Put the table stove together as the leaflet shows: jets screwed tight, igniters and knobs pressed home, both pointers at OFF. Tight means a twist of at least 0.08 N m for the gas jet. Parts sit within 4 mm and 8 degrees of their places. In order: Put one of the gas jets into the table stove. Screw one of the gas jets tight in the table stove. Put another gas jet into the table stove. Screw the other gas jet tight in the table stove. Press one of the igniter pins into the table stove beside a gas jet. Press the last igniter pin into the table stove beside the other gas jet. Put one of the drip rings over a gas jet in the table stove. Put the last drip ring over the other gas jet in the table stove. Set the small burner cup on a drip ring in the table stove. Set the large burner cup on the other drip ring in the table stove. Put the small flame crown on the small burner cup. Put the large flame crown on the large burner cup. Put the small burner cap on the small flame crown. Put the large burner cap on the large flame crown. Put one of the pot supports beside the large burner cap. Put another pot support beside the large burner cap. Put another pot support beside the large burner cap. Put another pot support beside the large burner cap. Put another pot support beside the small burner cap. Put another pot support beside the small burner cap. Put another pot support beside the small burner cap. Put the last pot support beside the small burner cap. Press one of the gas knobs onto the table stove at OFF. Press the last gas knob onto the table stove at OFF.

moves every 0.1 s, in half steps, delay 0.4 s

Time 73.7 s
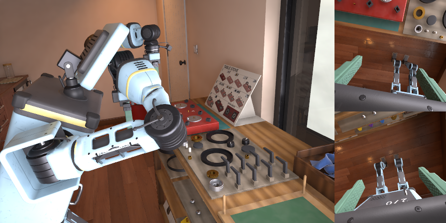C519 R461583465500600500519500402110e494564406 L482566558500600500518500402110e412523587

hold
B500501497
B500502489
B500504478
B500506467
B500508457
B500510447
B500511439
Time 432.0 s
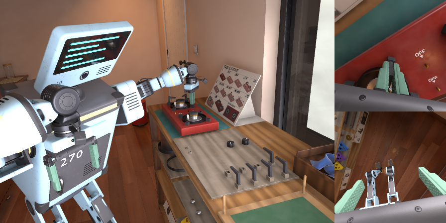C519 R433593401500600500439500421110e378558351 L532624633500600500449500414008e461589610

L498504501500492500500
L501504502
L499504503498504501500
L499504503498508501500
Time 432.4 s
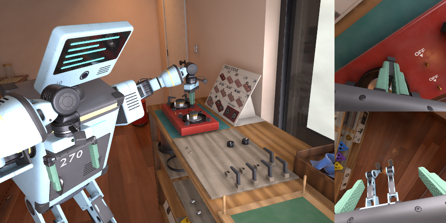C519 R433593401500600500439500421110e378558351 L532624633500600500447500415008e461589610

L501506502500504500500
L501504504500496500500
L501504504500492500500
L503504501
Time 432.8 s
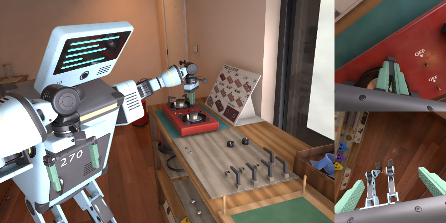C519 R433593401500600500439500421110e378558351 L531624633500600499447499415008e461590610

L503506501502502499500
L503506501502508499500
L503504501
L502504499500500500500
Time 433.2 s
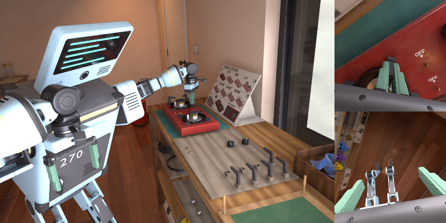C519 R433593400500600500439500421110e378558351 L532624633500600499449499414008e461590610

hold
hold
L500500500500500500500
hold
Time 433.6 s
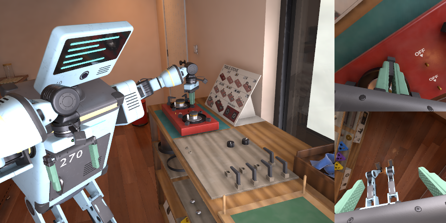C519 R433593401500600500439500421110e378558351 L532624633500600500447500415008e461590610

hold
hold
hold
L502500499500500500516
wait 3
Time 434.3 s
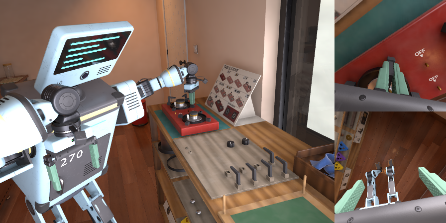C519 R433593401500600500439500421110e378558351 L532624633500600500447500415008e461590610

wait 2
L500486500499498498500
L502468499
L502446495500500500500
L503430490
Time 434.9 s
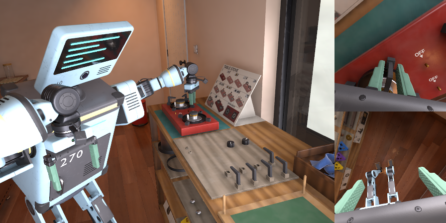C519 R433593401500600500439500421110e378558351 L532624633500600500447500415024e461589610

L506432476500506500500e518474496
L509448465500508500500e510468499
L506466468501508502500
L503480480e500482500
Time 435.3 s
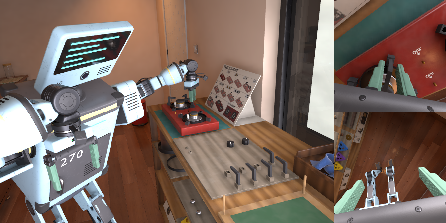C519 R433593401500600500439500421110e378558351 L532615633500600500448500415024e464587610

L501492491
hold
hold
hold
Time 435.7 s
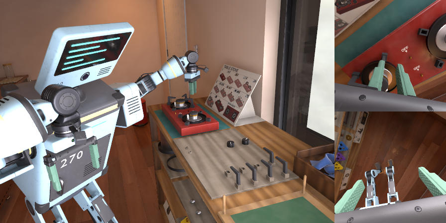C519 R433593401500600500439500421110e378558351 L533605627500600500443500418024e465582609

B501500500
B509498499
B523496497
L504500494500502500500 B538493495
B549491494
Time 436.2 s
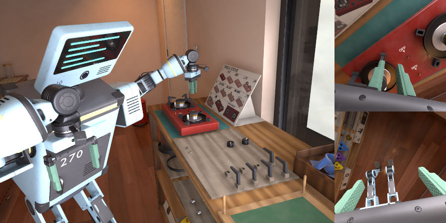C519 R433593401500600500439500421110e378558351 L533604626500600500443500418024e465581609

B553490493
B549491494
B538493495
B522496497
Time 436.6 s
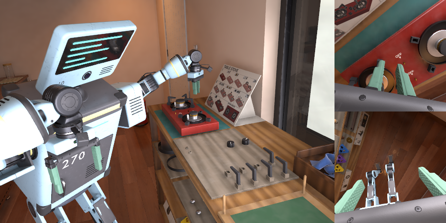C519 R439593392500600500438500421110e386558340 L542604616500600499442500419024e476581598

hold
hold
hold
hold
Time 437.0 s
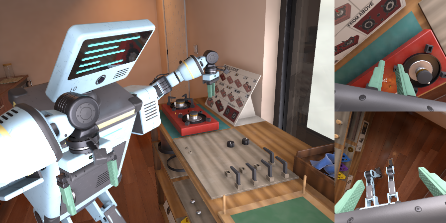C519 R452593375500600500437500422110e395558327 L558604598500600500440500420024e489581583

hold
hold
hold
hold
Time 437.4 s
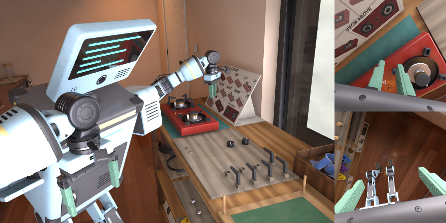C519 R451593376500600500437500422110e395558328 L557604599500600499441500420024e489581584

hold
hold
L502500482500502500500
L507500459500506500500
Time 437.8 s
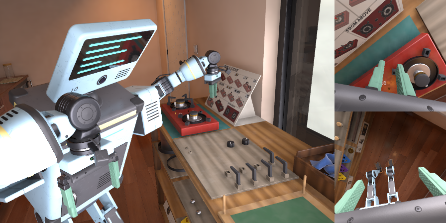C519 R451593376500600500437500422110e395558328 L558604598500600500440500420024e489581584

L512502432500510500500
L516502414500512500500e508500497
L517502405500514500500
L514500404500514500500
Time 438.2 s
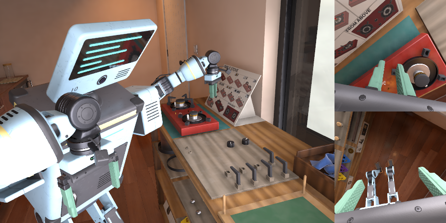C519 R451593376500600500437500422110e395558328 L558604596500600500440500420024e489582584

L518500402498514501500
L521502403498514501500
L521502403498516501500
L521500403498516501500
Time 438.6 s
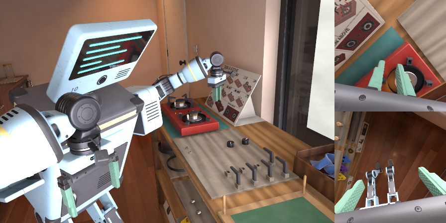C519 R451593376500600500437500422110e395558328 L561605577500600500432500426024e492582583

L525502404498514501500
L528504405497514499500e553504470
L530504405497516499500
L532504404497516499500
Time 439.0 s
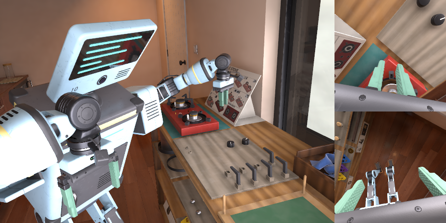C519 R451593376500600500437500422110e395558328 L566605557500600500425500434024e501582579

L532502404497516499500
L532502406497516499500
L533502408497516497500e550482455
L533504408497516497500
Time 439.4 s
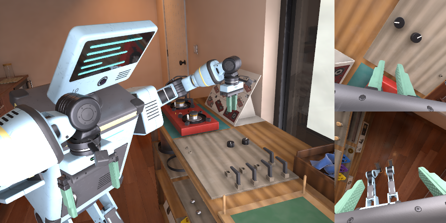C519 R451593376500600500437500423110e395559328 L572606536500600499418499443024e513582571

Re499498503 L528508407497516499500e546476450
L526512406497516499500
L528504407497516497500
L528508407497516499500
